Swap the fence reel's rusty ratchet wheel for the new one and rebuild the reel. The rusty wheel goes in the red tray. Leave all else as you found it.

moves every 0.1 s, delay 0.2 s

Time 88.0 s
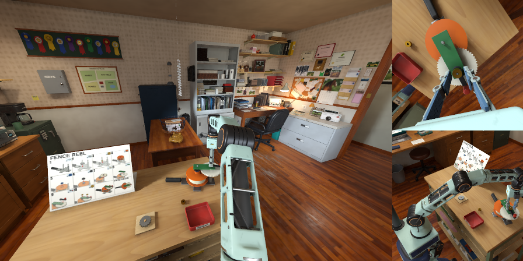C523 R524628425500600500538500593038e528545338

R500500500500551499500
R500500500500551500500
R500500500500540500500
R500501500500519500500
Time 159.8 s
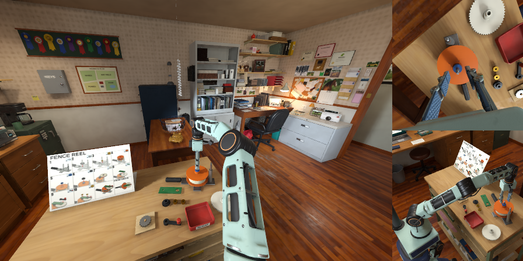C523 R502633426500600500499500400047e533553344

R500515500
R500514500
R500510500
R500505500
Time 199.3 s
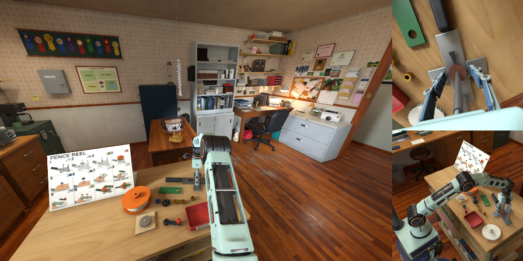C523 R502663425500600500501500600070e515557346

hold
R500500500500500500471
hold
hold
hold
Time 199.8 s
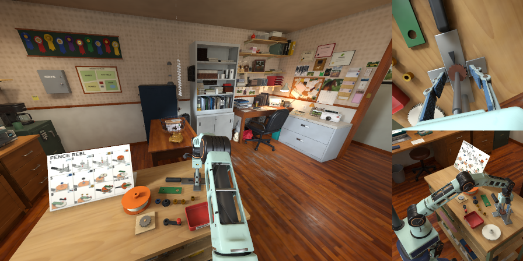C523 R502663426500600500501500600070e515557346

hold
R500500500
hold
hold
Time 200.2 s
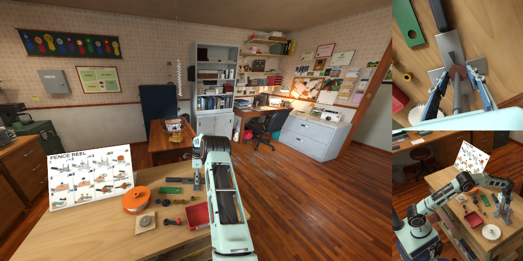C523 R502663426500600500501500600053e515557346

R500498500
R500496500
R500494500
R500493500
R500493500
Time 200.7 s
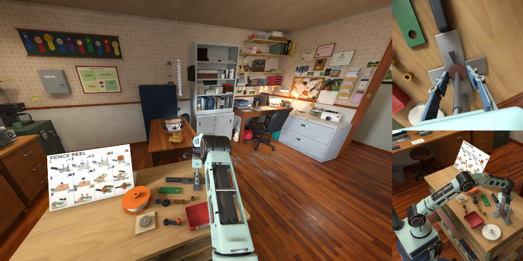C523 R502662425500600500501500600053e515556346

R500494500
R500495500
hold
hold
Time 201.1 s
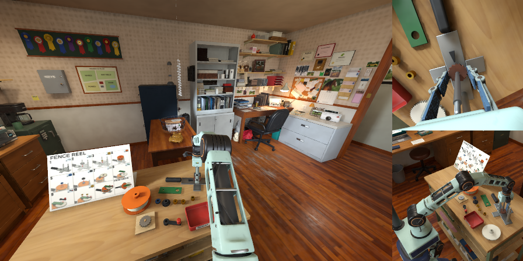C523 R502660426500600500501500600053e515555345

hold
R499494500e503499500
R499487500e503496499
R500480501
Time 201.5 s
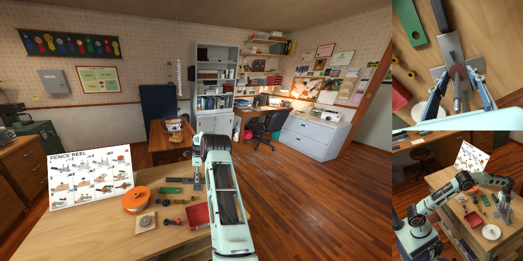C523 R502659426500600500501500600053e515555345

R500476500
R499473500
R499471500
R500472500
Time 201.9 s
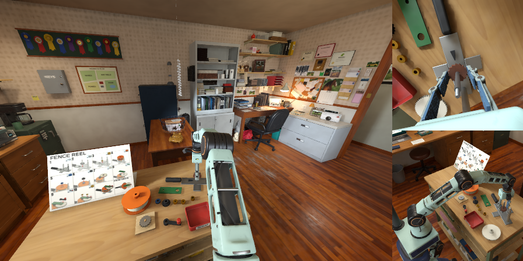C523 R501650425500600500501500600053e516551343

R500472500
R500472500
R499472499
R499476500
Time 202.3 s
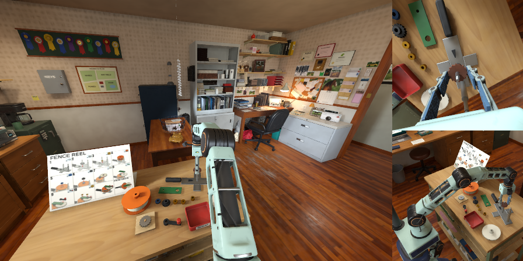C523 R501638425500600500501500600053e516547341

R499481500
R500487501
R500491500
hold
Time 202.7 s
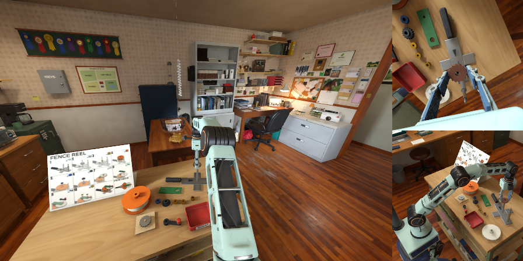C523 R501629425500600500501500600053e516546339

R500498500
hold
hold
hold
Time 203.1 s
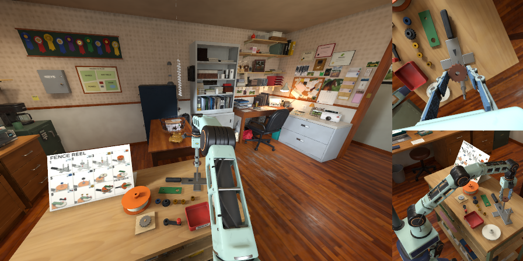C523 R501627426500600500501500600053e516546339

R500498491
R500497480
R501497468500504500500
R501499460499508500500e506467470
R502501454499510500500e505467466
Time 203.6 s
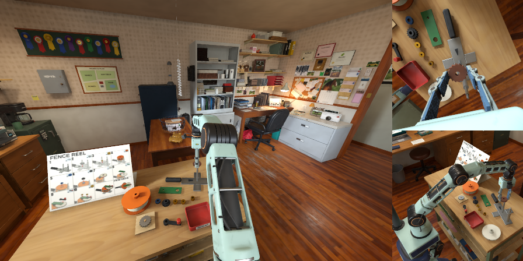C523 R501626421500600500501500600053e516541336

R502503451499511500500e502470464
R501506451499512500500e500474464
R501508452499512500500e500478467
R502510453499512500500
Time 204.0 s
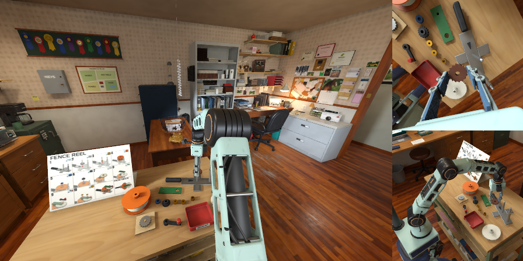C523 R502627403500600501515499599053e518527321

R503512454499511500500
R503513458499511500500
R503515462499512500500
R502520469499510500500
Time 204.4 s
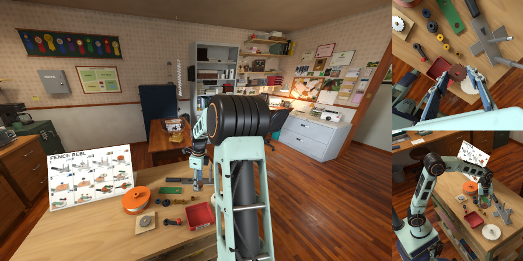C523 R503631382500600501533499595053e517518307

R502525474499508500500
R502528480499506500500
R501528486500505500500
R500523491
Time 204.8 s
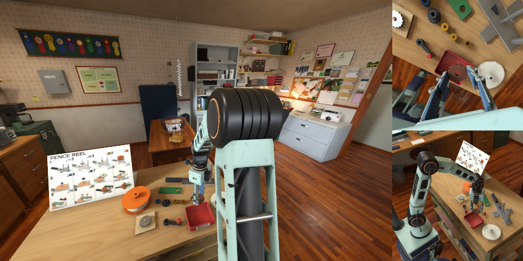C523 R504640368500600500547500588053e517515300

R500516494500502499500
R500507497
R500502499
hold
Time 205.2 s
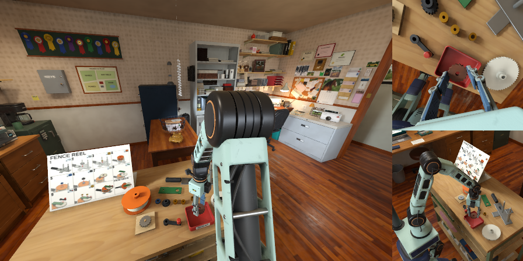C523 R504650363500600500551500586053e516517304

hold
R500504501
R500508501
R500513501
R501517501
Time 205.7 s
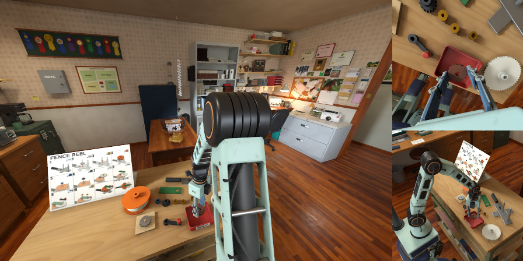C523 R504653363500600500552500586053e515517305

R501518500
R500516500
R500513500
R500511500
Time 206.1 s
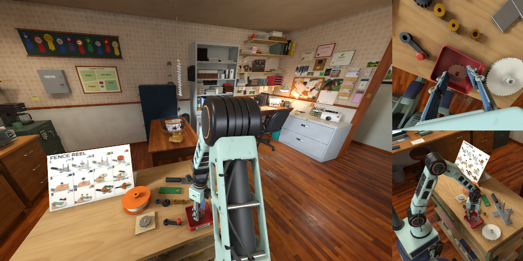C523 R504659363500600500552500586053e515520310

R500508501
R501506500
hold
hold
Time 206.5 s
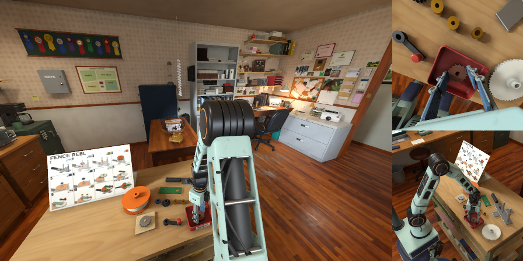C523 R504664364500600500552500586053e514522314

hold
R501503500500500500514
R501503500500500500509
hold
hold
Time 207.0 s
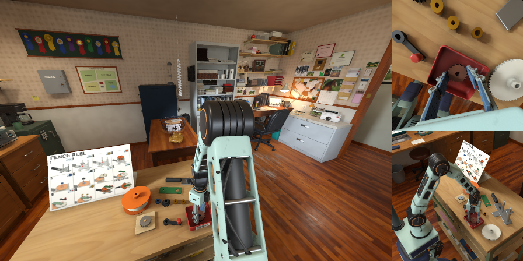C523 R504664364500600500552500586057e514522314

hold
hold
R500490500
R499478500500500500504e506490484
R498468500500499500500
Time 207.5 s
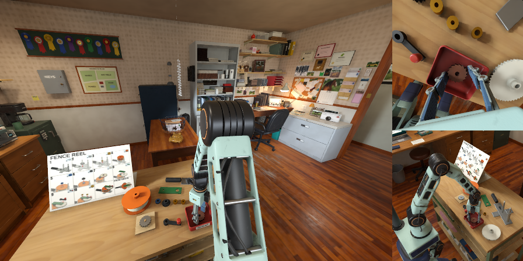C523 R504663364500600500552500586062e514521313

R495465500500497500500
R479466499500494500500
R463470497499492500503
R453479496499491500500
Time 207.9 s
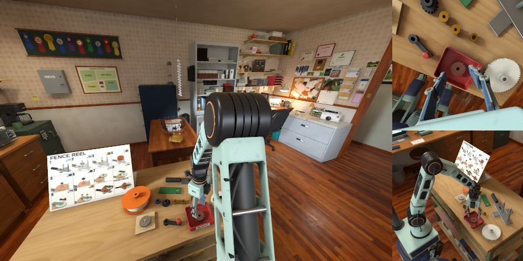C523 R502650364500600501549499587066e516517305

R451487496499491500500
R449494495500490500500
R449499494500489500500
R450501494500488501500
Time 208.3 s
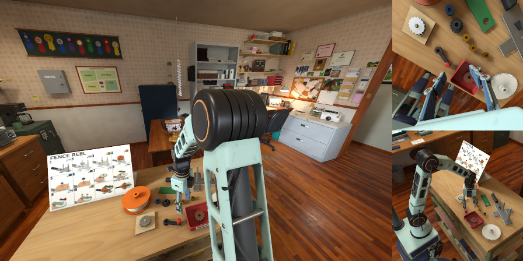C523 R482642362500600500537500593069e511515300

R449503495500488501500
R450503495500488501500e484509514
R453504495500489500500e484510514
R457506495500489501500
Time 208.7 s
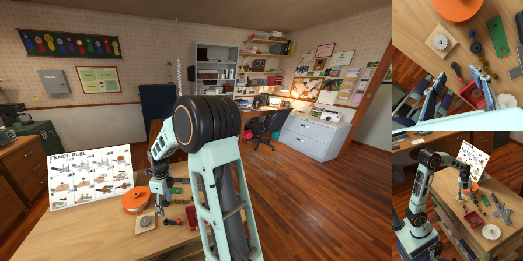C523 R458643359500600500517500598069e502519305

R463510495500491501500
R471517496500493501500
R479524496500496501500
R487523497500498501500
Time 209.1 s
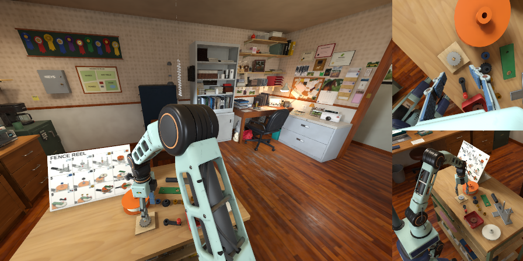C523 R441647357500600500504500600069e494524311

R491517499
R496508500501499500500
hold
hold
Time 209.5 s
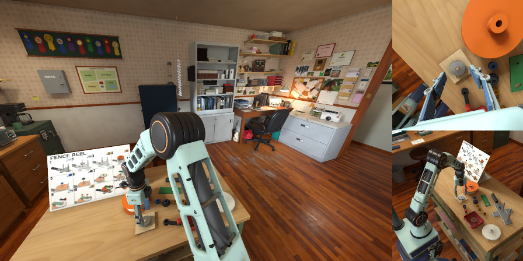C523 R437655356500600500502500600069e490528314

R500503500
R499506500
R499510500
R499513500
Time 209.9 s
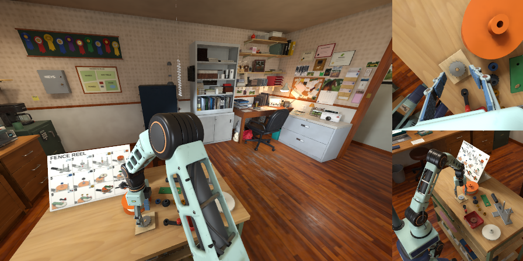C523 R437656356500600500501500600069e489529314

R499515500
R499514499
R499510499
R499505500
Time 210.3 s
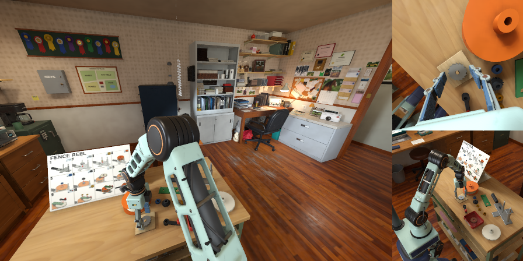C523 R437661356500600500501500600069e487531316

R500502500
hold
hold
hold
R501500500
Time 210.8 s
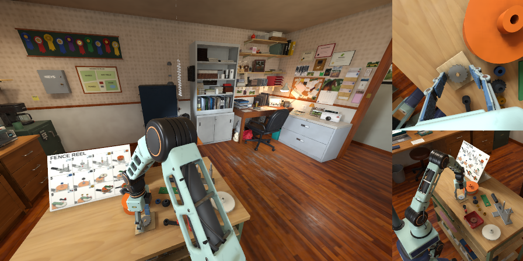C523 R436663356500600500501500600069e486532317

R503500500500500500497
R502500500500500500507
hold
hold
hold
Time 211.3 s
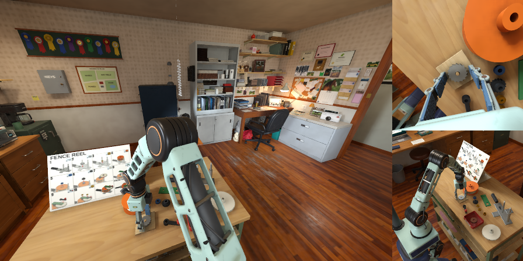C523 R437663356500600500501500600066e486532317

hold
R501500500500500500475
hold
R500500500
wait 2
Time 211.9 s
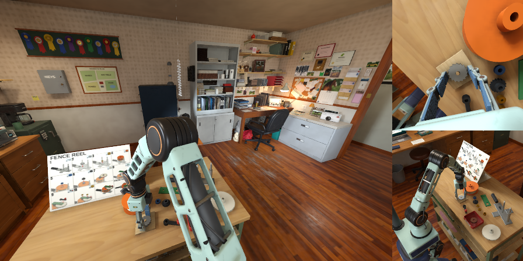C523 R437663356500600500501500600054e486532317

hold
hold
hold
R500499501
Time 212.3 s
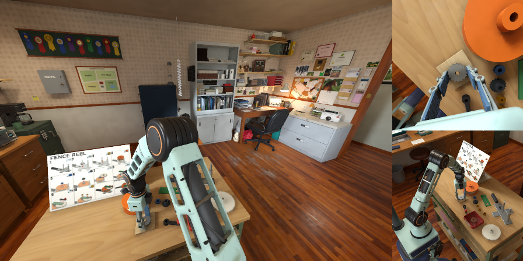C523 R437663356500600500501500600052e486532317

R500496501
R500492501
R500490500
R500489500
R500489499
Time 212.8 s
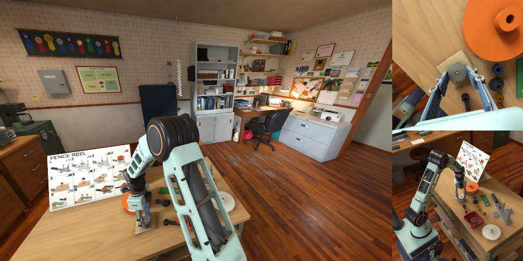C523 R437661356500600500501500600052e487531316

R500492499
R500495499
hold
hold
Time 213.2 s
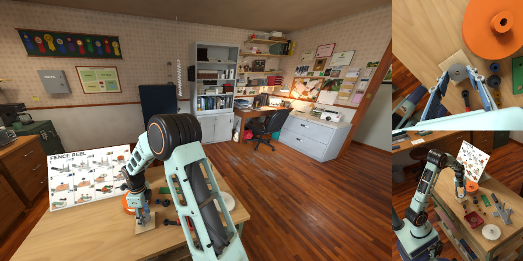C523 R437657356500600500501500600052e489529314

hold
R502489503
R505478506e512493496
R509468510
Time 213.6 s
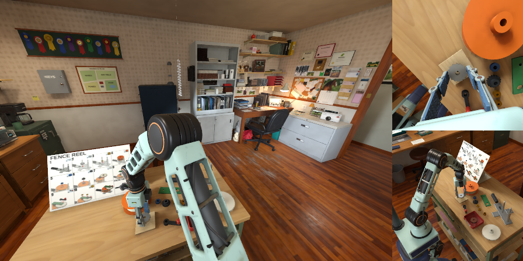C523 R437657356500600500501500600052e489529314

R514463514
R517467518
R520474523
R524479527
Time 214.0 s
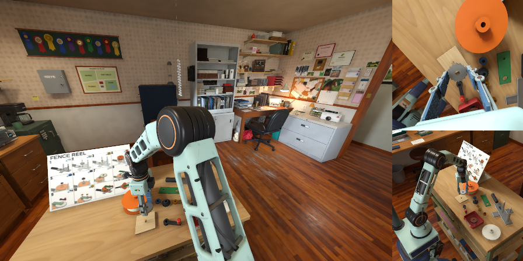C523 R442642361500600500501500600052e495524311

R528481529
R532483533
R533485536
R535487538
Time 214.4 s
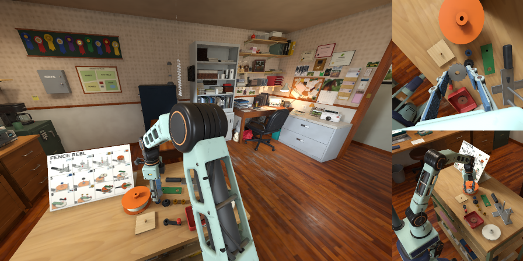C523 R453633373500600500501500600052e501523311

R535489538e515508516
R534491538e514509518
R534493537
R533495536
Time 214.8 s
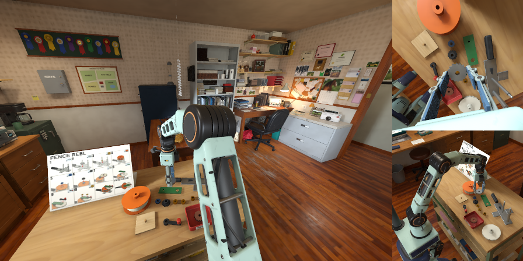C523 R468628389500600500501500600052e506525316

R533496536
R534496537
R535497536
R535498536
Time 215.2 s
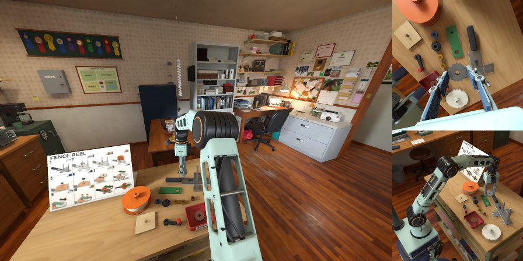C523 R482626405500600500501500600052e511530325

R532499535
R526501528
R520503519
R513507513
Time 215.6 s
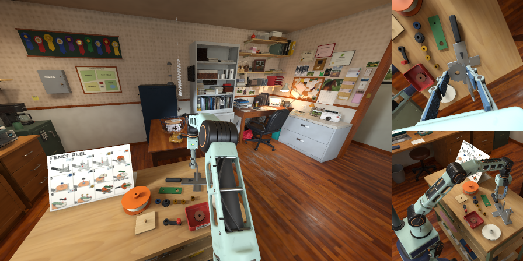C523 R497625420500600500501500600052e515540334

R508510509
R504507504
hold
R500499500
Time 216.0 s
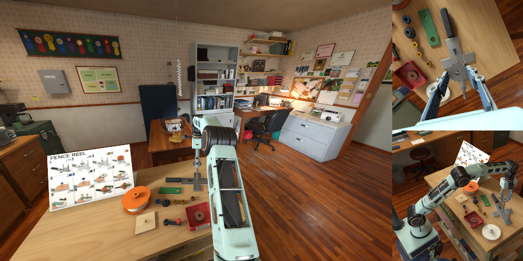C523 R502628425500600500501500600052e517546339

hold
hold
hold
R499500500
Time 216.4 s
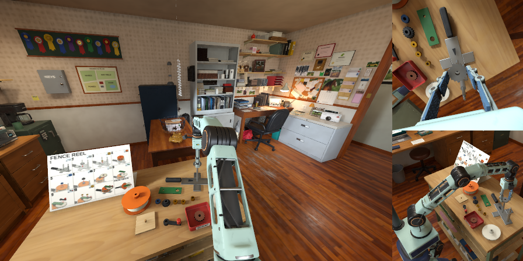C523 R502628426500600500501500600052e517546340

R499502500
R499505500
R500506499
R500506499
R501505500
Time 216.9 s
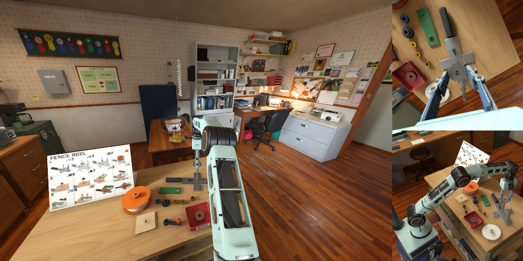C523 R502630426500600500501500600052e517546340

R501505501
R500504501
R500503500
hold
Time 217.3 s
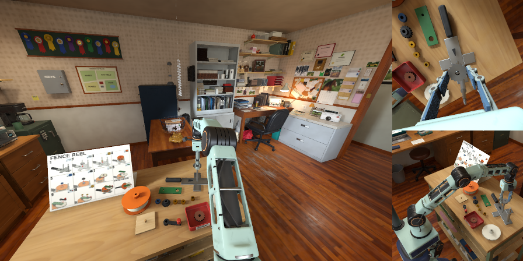C523 R502632426500600500501500600052e517547340

hold
hold
hold
R500501499
R500502499e505501501
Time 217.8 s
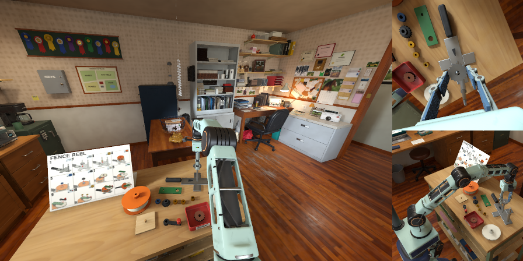C523 R502633426500600500501500600052e517547340

R501502499e505502501
R501502499e501501501
R499502500
R499503500
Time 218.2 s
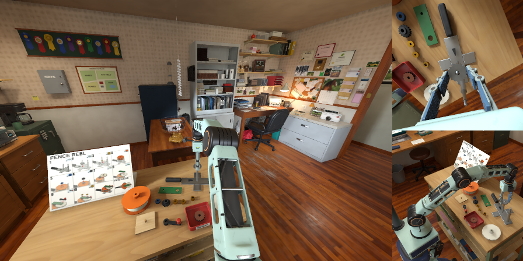C523 R502633425500600500501500600052e518547340

R500504500
R500505499
R500507499
R500508499
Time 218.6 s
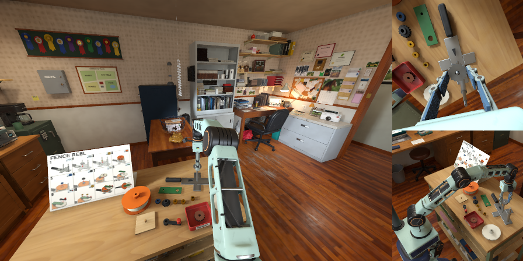C523 R502634426500600501501499600052e518547341

R499507500
hold
hold
R500499500
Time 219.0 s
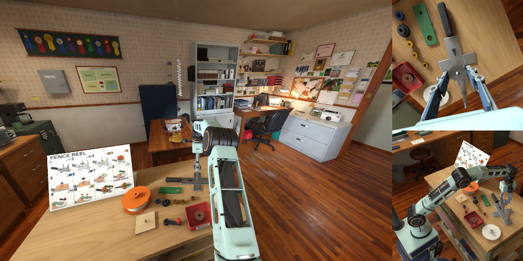C523 R502635425500600500501500600051e518547341

R500497500
R499497500500500499500
R499497499500500497500
R499497499500500495500
R499499500500500494500
